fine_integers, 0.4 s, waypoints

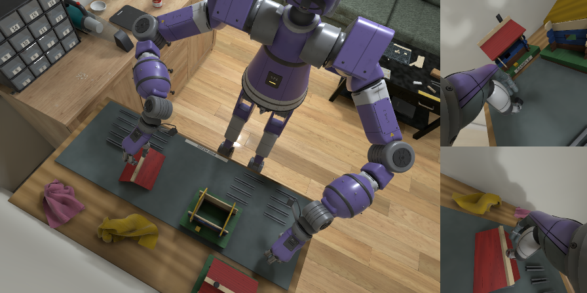R 481 -305 106, 7 -2 -100, 93 -37 7, 24, tips 15 27 124, 23 66 125, 6 66 125, -10 40 66. L 528 262 45, 7 -2 -100, -96 25 -8, 27, tips 15 -26 124, 24 -68 125, 7 -68 126, -10 -40 66. Base. Camera 739 54 970, -46 -13 -88, -45 89 11
48095,-30474,10616,25551,17285,743,2372,1498,2736,12438,2336,6599,12545,646,6617,12528,-972,4009,6590,52798,26159,4545,-18913,24537,-970,2717,1497,-2573,12437,2396,-6756,12516,668,-6824,12556,-977,-4018,6604,0,0,0

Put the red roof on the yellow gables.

48123,-30471,10345,28998,10231,395,2364,1504,2745,12439,2334,6594,12546,645,6623,12525,-974,4008,6600,52806,26165,4563,-18915,24540,-973,2720,1497,-2577,12395,2396,-6726,12518,667,-6829,12553,-979,-4001,6547,2,0,0
